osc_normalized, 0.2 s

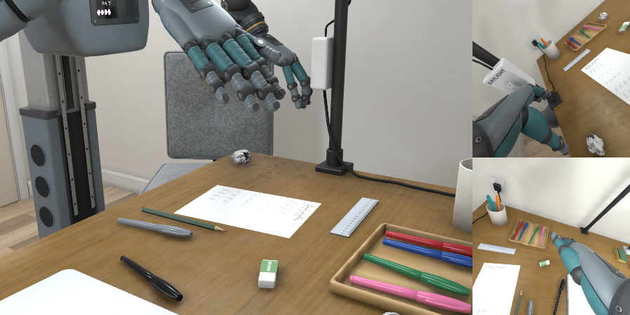R 493 -183 973, -8 28 -96, 96 -25 -15, 28, tips 57 103 74, 27 141 101, 5 153 102, -17 144 97, -40 123 85. L 358 192 883, 0 0 -100, -100 0 0, 96, tips 15 12 123, 21 -106 124, 4 -106 125, -13 -107 122, -28 -104 102. Camera 869 -703 1085, -54 79 -30, 83 56 -2

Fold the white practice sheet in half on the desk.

[0.021, 0.053, -0.047, 0.198, 0.105, -0.249, 0.42, 0.000, 0.000, 0.000, 0.000, 0.000, 0.000, 0.000, 0.000, 0.000, 0.000, 0.000, 0.000, 0.000, 0.000, 0.000, 0.000, 0.003, 0.000, 0.000, 0.000, 0.000, -1.00, 0.000, 0.000, 0.000, 0.000, 0.000, 0.000, 0.000, 0.000, 0.000, 0.000, 0.000, 0.000, 0.000, 0.000, 0.000]
